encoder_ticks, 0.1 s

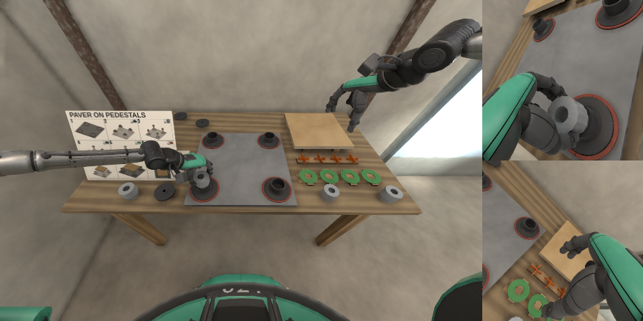R joints -24 120 26 111 94 -43 31, 511 -290 324, 0 0 -100, 98 18 0, 84, tips 15 -3 125, 24 96 126, 6 97 125, -10 40 66, -21 40 59. L joints 91 56 -118 106 69 -25 16, 469 154 80, 0 0 -100, -70 71 0, 50, tips 15 -14 124, 23 -79 125, 6 -79 125, -10 -43 56, -22 -42 50. Torso joints 314. Base. Head 0 45. Camera 106 0 590, 66 0 -75, 0 -100 0
1772,3408,2343,3307,3121,1557,2402,84,15,-3,125,24,96,126,6,97,125,-10,40,66,-21,40,59,3080,2685,707,3252,2831,1759,2226,50,15,-14,124,23,-79,125,6,-79,125,-10,-43,56,-22,-42,50,314,0,0,2048,2047,2560

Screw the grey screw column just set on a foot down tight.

1771,3409,2344,3306,3122,1557,2401,84,15,-3,124,24,97,126,6,97,125,-10,40,65,-21,40,59,3090,2670,692,3209,3063,1778,1925,35,18,-48,116,23,-63,123,6,-62,121,-11,-44,55,-21,-41,51,314,0,0,2048,2048,2560
